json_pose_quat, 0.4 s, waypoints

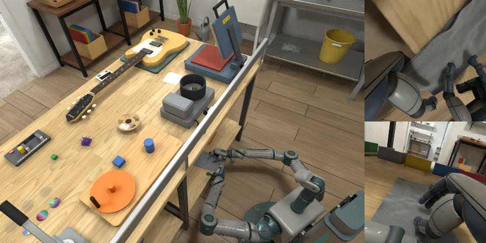R 667 88 243, 19 57 -80, 85 31 42, 25, tips 15 28 122, 24 67 123, 6 68 123, -9 31 78, -18 32 70. L 590 60 237, 59 -81 4, -15 -6 99, 30, tips 15 -25 122, 21 -70 123, 4 -70 123, -13 -70 120, -27 -71 107. Camera -66 728 1782, 58 -32 -75, -53 -85 -4
{"right": {"position": [0.667, 0.088, 0.243], "rotation": [0.075, -0.502, -0.805, -0.309], "gripper": 0.025, "thumb": [0.015, 0.028, 0.122], "index": [0.024, 0.067, 0.123], "middle": [0.006, 0.068, 0.123], "ring": [-0.009, 0.031, 0.078], "little": [-0.018, 0.032, 0.070]}, "left": {"position": [0.590, 0.060, 0.237], "rotation": [0.667, 0.672, 0.161, 0.278], "gripper": 0.030, "thumb": [0.015, -0.025, 0.122], "index": [0.021, -0.070, 0.123], "middle": [0.004, -0.070, 0.123], "ring": [-0.013, -0.070, 0.120], "little": [-0.027, -0.071, 0.107]}}

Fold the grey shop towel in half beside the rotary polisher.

{"right": {"position": [0.665, 0.086, 0.241], "rotation": [0.075, -0.501, -0.805, -0.309], "gripper": 0.030, "thumb": [0.013, 0.023, 0.123], "little": [-0.018, 0.032, 0.071]}, "left": {"position": [0.589, 0.057, 0.235], "rotation": [0.636, 0.655, 0.235, 0.333], "gripper": 0.021, "thumb": [0.015, -0.030, 0.122], "index": [0.021, -0.065, 0.123], "middle": [0.004, -0.066, 0.123], "ring": [-0.013, -0.065, 0.120], "little": [-0.027, -0.068, 0.107]}}
